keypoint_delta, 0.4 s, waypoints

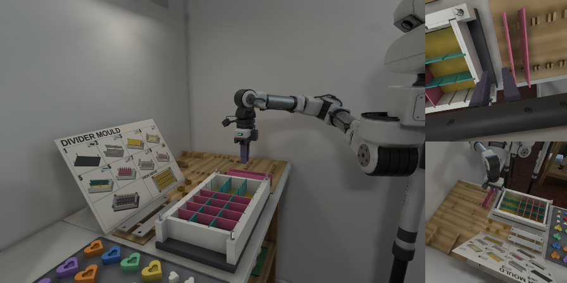R 113 275 825, -1 100 0, 42 1 91, 20. Base. Camera 397, -1 24 97, 100 3 0

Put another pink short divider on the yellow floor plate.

R527513556500501501500501501
